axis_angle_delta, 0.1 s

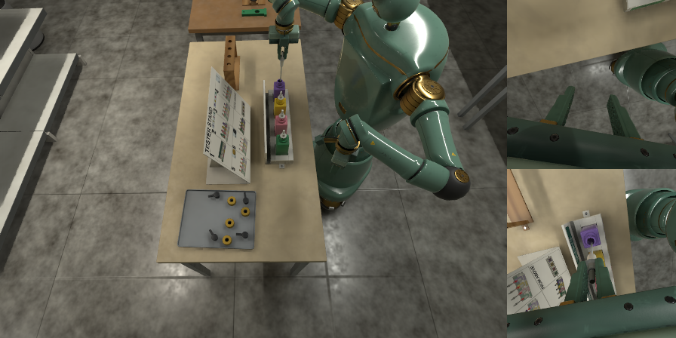R 380 -200 287, -1 0 -100, -94 35 0, 13. L 379 301 211, 1 0 -100, -72 -70 -1, 50. Base. Camera 783 633 1071, -13 -43 -89, -94 34 -3

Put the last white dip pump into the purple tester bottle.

right position: 0.0 0.0 -1.9; rotation: 0.71 -0.69 0.14 0.1; gripper: 0.9
left position: 0.0 0.0 0.0
base: 0.0 0.0 0.0
